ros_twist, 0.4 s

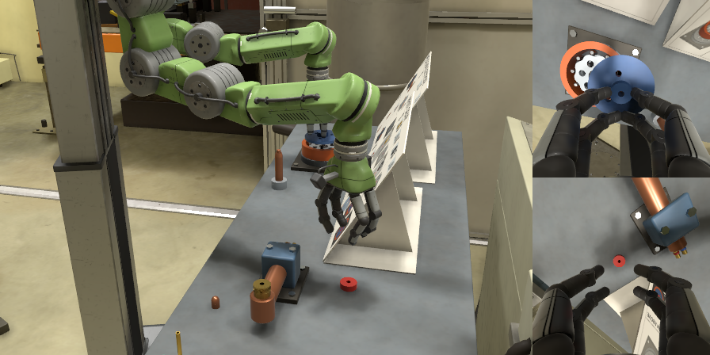R 457 -502 137, -1 0 -100, -59 81 1, 41, tips 19 -31 146, 18 26 146, -18 26 146, -18 -26 146. L 491 91 118, -1 -1 -100, -9 -100 1, 24, tips 18 19 146, 18 -20 146, -18 -5 141, -18 6 141. Base. Camera 243 -1494 699, 6 91 -41, 100 -8 -2

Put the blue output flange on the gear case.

right_twist: {linear: {x: 0.021, y: 0.003, z: -0.050}, angular: {x: 0.00, y: 0.00, z: 0.23}}
right_gripper: {position: 0.035}
right_thumb: {thumb_x: 0.000, thumb_y: 0.007, thumb_z: 0.004}
right_index: {index_x: 0.000, index_y: 0.019, index_z: 0.006}
right_middle: {middle_x: 0.000, middle_y: 0.019, middle_z: 0.006}
right_ring: {ring_x: 0.000, ring_y: -0.019, ring_z: 0.006}
left_twist: {linear: {x: 0.026, y: 0.100, z: 0.000}, angular: {x: 0.00, y: 0.00, z: 0.21}}
left_gripper: {position: 0.009}
left_thumb: {thumb_x: 0.000, thumb_y: 0.000, thumb_z: 0.000}
left_index: {index_x: 0.000, index_y: 0.000, index_z: 0.000}
left_middle: {middle_x: 0.000, middle_y: 0.000, middle_z: 0.000}
left_ring: {ring_x: 0.000, ring_y: 0.000, ring_z: 0.000}
cmd_vel: {linear: {x: 0.000, y: 0.000}, angular: {z: 0.000}}
